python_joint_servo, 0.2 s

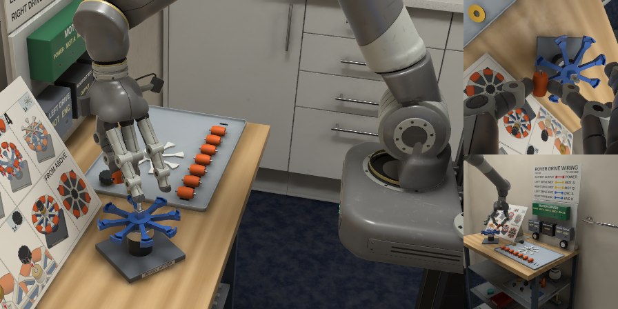R joints 1 23 12 101 -19 72 -149, 562 100 949, -10 9 -99, -73 67 13, 16, tips 0 -22 175, 30 94 177, 0 18 178, -30 108 170. Torso joints 680. Camera 221 1160 1640, 12 -85 -51, -99 -16 5
arm.servo_j([0.020, 0.404, 0.201, 1.758, -0.323, 1.265, -2.593])
arm.gripper.move(0.016)
arm.move_thumb(0.000, -0.022, 0.175)
arm.move_index(0.030, 0.094, 0.177)
arm.move_middle(0.000, 0.018, 0.178)
arm.move_ring(-0.030, 0.108, 0.170)
torso.move(0.680)

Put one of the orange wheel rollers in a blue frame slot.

arm.servo_j([0.017, 0.438, 0.208, 1.772, -0.306, 1.203, -2.581])
arm.gripper.move(0.001)
arm.move_thumb(0.000, -0.012, 0.172)
arm.move_middle(0.000, 0.001, 0.171)
